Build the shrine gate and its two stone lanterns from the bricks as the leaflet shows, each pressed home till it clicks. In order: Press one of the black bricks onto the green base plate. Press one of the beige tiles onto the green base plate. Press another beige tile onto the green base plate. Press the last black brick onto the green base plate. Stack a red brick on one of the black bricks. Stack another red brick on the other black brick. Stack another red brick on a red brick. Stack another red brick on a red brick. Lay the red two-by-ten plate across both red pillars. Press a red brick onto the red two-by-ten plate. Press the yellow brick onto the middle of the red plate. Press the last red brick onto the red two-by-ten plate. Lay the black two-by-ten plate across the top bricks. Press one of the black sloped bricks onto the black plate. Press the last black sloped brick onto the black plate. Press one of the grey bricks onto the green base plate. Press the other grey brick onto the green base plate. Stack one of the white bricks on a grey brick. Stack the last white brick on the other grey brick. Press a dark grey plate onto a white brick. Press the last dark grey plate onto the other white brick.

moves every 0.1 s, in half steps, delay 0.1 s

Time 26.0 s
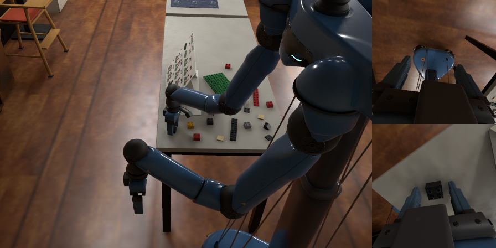C543 R491800564500600500535500594050e547715513 L466748423500600500500500600094e538713397

R502500501500500500460
R500500500500500500469
hold
hold
hold
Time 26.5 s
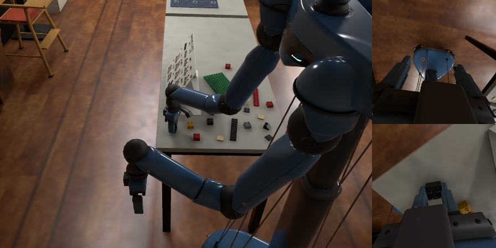C543 R491800564500600500535500594030e547715513 L466748423500600500500500600094e538713397

R500484500
R500468500
R501450498
R500436497
